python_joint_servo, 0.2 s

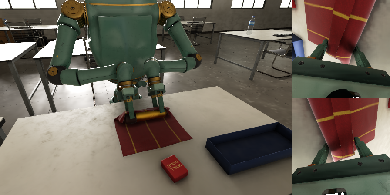R joints 45 25 -76 114 47 -111 24, 432 -67 34, 51 0 -86, 86 0 51, 70. L joints 44 26 -75 115 47 -111 23, 432 73 35, 52 0 -86, -86 0 -52, 70. Torso joints 302. Base. Camera 1029 -187 461, -83 27 -48, 31 95 0
right.servo_j([0.792, 0.433, -1.334, 1.988, 0.827, -1.938, 0.411])
right.gripper.move(0.070)
left.servo_j([0.768, 0.447, -1.307, 2.003, 0.814, -1.937, 0.393])
left.gripper.move(0.070)
torso.move(0.302)
base.move(0.000, 0.000, 0.000)

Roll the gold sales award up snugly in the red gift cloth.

right.servo_j([0.791, 0.433, -1.334, 1.988, 0.827, -1.936, 0.410])
right.gripper.move(0.067)
left.servo_j([0.768, 0.447, -1.306, 2.005, 0.817, -1.942, 0.394])
left.gripper.move(0.067)
